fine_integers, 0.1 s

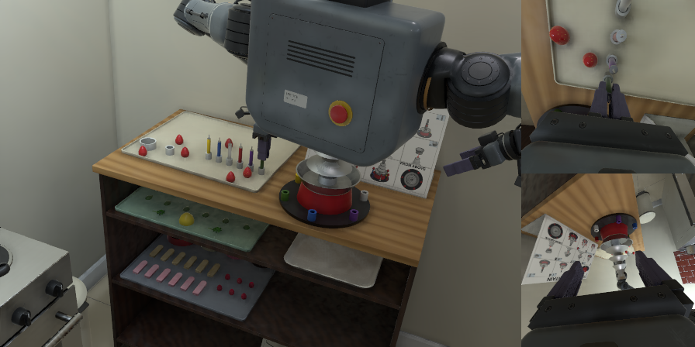R 376 -182 269, 7 76 -64, -100 9 0, 94. L 387 412 75, 0 0 -100, 98 20 0, 11. Base. Camera -896 -429 861, 73 48 -49, 58 -81 7
37629,-18215,26924,-16161,17608,7488,9400,38733,41221,7476,-19894,-24293,-37,1087,0,0,0

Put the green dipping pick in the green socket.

37635,-18199,26922,-16161,17606,7489,9400,38800,41246,9220,-19895,-24298,-38,40,7,2,-1
